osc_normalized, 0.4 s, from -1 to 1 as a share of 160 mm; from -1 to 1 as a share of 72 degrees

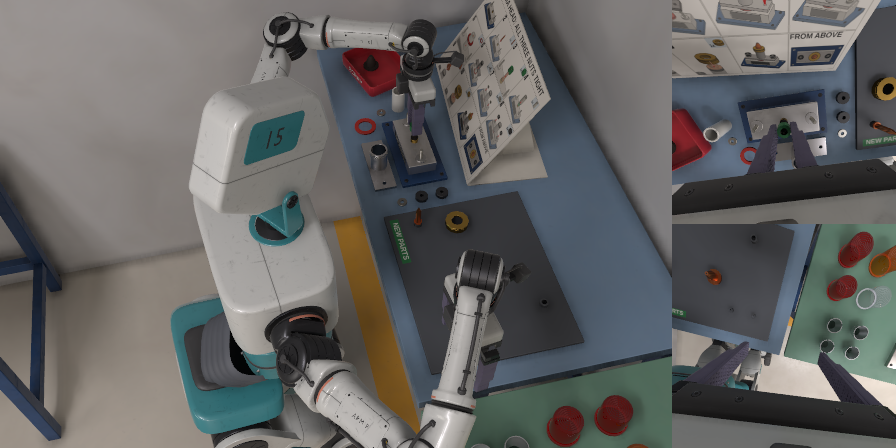R 320 -300 173, 0 0 -100, 0 -100 0, 128. L 474 312 87, 0 0 -100, -12 -99 0, 24. Base. Camera -43 -844 1425, 15 57 -81, 95 -32 -4

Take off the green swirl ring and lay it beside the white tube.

[0.000, 0.000, 0.000, 0.000, 0.000, 0.000, -1.00, 0.117, 0.248, 0.202, 0.000, 0.000, 0.000, 0.75, 0.000, 0.000, 0.000]
